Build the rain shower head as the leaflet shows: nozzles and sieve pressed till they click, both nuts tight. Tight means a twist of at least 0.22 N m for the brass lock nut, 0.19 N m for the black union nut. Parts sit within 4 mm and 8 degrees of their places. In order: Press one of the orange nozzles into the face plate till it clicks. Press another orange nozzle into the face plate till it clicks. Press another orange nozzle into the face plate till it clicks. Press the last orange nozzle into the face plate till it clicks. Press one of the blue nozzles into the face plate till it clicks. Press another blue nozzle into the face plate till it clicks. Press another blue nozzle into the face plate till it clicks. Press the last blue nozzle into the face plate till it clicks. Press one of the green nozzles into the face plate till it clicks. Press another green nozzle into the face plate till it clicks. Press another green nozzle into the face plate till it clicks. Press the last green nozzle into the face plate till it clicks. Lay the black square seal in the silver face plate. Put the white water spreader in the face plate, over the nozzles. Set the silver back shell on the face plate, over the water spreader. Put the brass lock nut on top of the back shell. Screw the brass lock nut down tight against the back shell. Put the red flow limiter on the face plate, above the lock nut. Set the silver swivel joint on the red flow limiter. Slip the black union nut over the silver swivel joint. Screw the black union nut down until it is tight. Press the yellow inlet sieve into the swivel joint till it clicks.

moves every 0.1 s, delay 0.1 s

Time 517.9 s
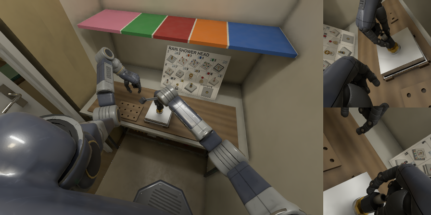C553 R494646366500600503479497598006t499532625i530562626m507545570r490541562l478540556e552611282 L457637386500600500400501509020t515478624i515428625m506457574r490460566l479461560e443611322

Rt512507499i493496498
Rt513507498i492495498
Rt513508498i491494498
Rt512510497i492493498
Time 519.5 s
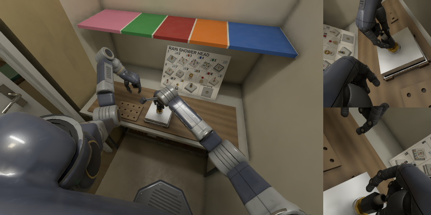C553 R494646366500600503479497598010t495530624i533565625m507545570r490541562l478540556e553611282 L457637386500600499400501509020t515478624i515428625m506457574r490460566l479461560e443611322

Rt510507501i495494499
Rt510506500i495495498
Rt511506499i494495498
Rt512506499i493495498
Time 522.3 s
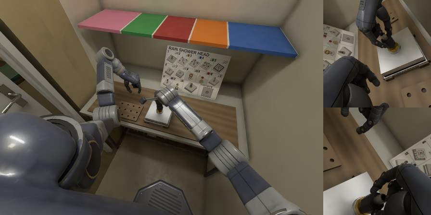C553 R494646366500600503479497598013t506528625i522567625m507545570r490541562l478540556e552611282 L457637386500600500400501509020t515478624i515428625m506457574r490460566l479461560e443611322

Rt505499500i497501500
Rt502497500i499503500
Rt501496500i500505500
Rt497497500i503503500
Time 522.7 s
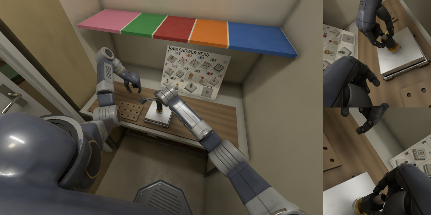C553 R494646366500600503479497598017t512525625i517570626m507545570r490541562l478540556e552611282 L457637386500600500400501509020t515478624i515428625m506457574r490460566l479461560e443611322

Rt491501500i509500500
Rt486505500i514495500
Rt486509499i514492500
Rt492509499i507492500
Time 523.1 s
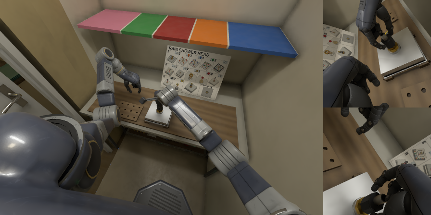C553 R494646366500600503479497598020t506523625i523573626m507545570r490541562l478540556e553611282 L457637386500600500400501509020t515478624i515428625m506457574r490460566l479461560e443611322

Rt501510499i500491499
Rt507510500i494490498
Rt509510500i494490498
Rt509506501i495494499
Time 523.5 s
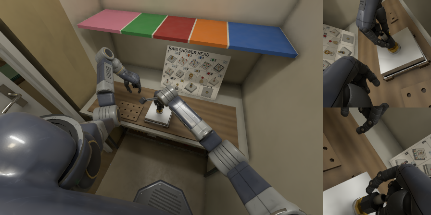C553 R494646366501600503479497598004t497533624i531561625m507545570r490541562l478540556e553611282 L457637386500600500400501509020t515478624i515428625m506457574r490460566l479461560e443611322

hold
Rt509506500
Ri496494498
Rt509507500
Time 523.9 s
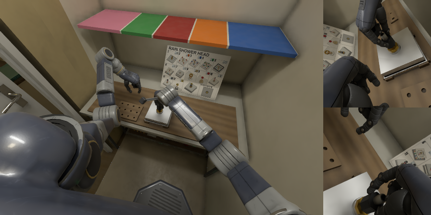C553 R494646366500600503479497598006t499532625i529562626m507545570r490541562l478540556e552611282 L457637386500600500400501509020t515478624i515428625m506457574r490460566l479461560e443611322

Ri496494498
Rt509507500i496494498
Rt509507499
Ri497494498
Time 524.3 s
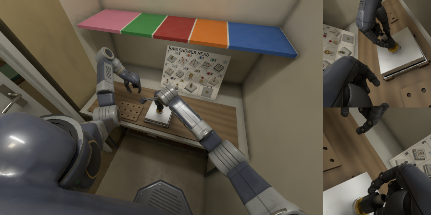C553 R494646366500600503479497598008t500531625i528563626m507545570r490541562l478540556e552611282 L457637386500600500400501509020t515478624i515428625m506457574r490460566l479461560e443611322

Rt500499499i502502499
Rt497497500i503504500
Ri504504500
Rt497500500i503502500
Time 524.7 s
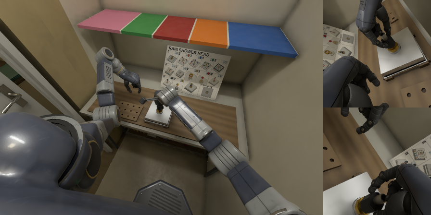C553 R494646366500600503479497598011t500529624i529566626m507545570r490541562l478540556e552611282 L457637386500600500400501509020t515478624i515428625m506457574r490460566l479461560e443611322

Rt497502500i504499500
Rt496504500i503497500
Rt498504500i502496500
Rt502506500i499494499
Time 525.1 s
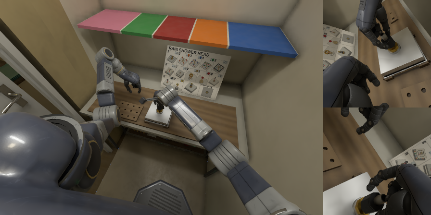C553 R494646366500600503479497598011t496529625i533567626m507545570r490541562l478540556e553611282 L457637386500600500400501509020t515478624i515428625m506457574r490460566l479461560e443611322

Rt506508500i495492498
Rt509511500i493490498
Rt510507501i495493499
hold
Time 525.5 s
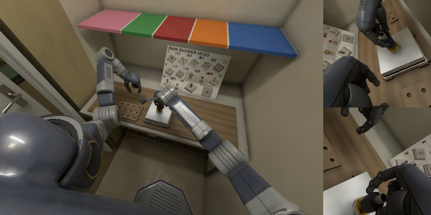C553 R494646366500600503479497598005t497533624i531562625m507545570r490541562l478540556e552611282 L457637386500600500400501509020t515478624i515428625m506457574r490460566l479461560e443611322

Ri496494498
hold
Rt508508500
hold
